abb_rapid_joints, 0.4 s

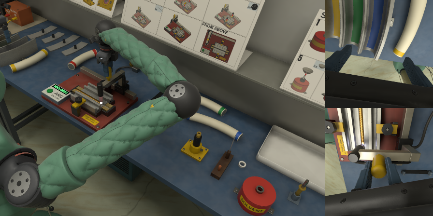R joints 123 32 -100 112 -61 88 -32, 630 -15 203, 0 0 -100, 95 31 0, 28. L joints -54 86 81 114 99 -116 22, 507 652 167, 0 0 -100, 0 -100 0, 110. Torso joints 472. Camera -112 -808 992, 62 40 -68, 60 -79 8
T_ROB_R: MoveAbsJ [123.0,32.1,-99.8,111.6,-61.5,87.5,-31.6], vmax, fine, tool0;
T_ROB_R: g_MoveTo 27.6;
T_ROB_L: MoveAbsJ [-53.9,86.1,81.4,114.1,99.4,-115.7,22.5], vmax, fine, tool0;
T_ROB_L: g_MoveTo 110.0;
Set_torso [472.3];

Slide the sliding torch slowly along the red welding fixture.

T_ROB_R: MoveAbsJ [123.0,32.3,-99.9,111.7,-61.6,87.8,-31.7], vmax, fine, tool0;
T_ROB_R: g_MoveTo 21.6;
